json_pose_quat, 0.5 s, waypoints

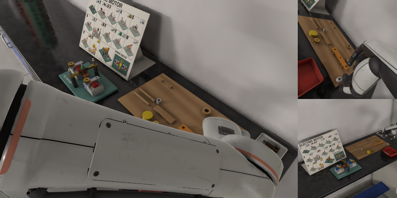R 524 -373 88, 7 3 -100, 98 16 8, 16, tips 24 40 155, 24 93 157, 9 62 105, -14 57 94, -30 56 84. Base. Camera 216 -368 606, 60 33 -73, 47 -88 -1
{"arm": {"position": [0.524, -0.373, 0.088], "rotation": [0.016, 0.645, 0.763, 0.036], "gripper": 0.016, "thumb": [0.024, 0.040, 0.155], "index": [0.024, 0.093, 0.157], "middle": [0.009, 0.062, 0.105], "ring": [-0.014, 0.057, 0.094], "little": [-0.030, 0.056, 0.084]}, "base": [0.000, 0.000, 0.000]}

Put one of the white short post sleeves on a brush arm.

{"arm": {"position": [0.521, -0.386, 0.056], "rotation": [0.022, 0.651, 0.759, 0.029], "ring": [-0.014, 0.057, 0.093], "little": [-0.030, 0.055, 0.084]}}
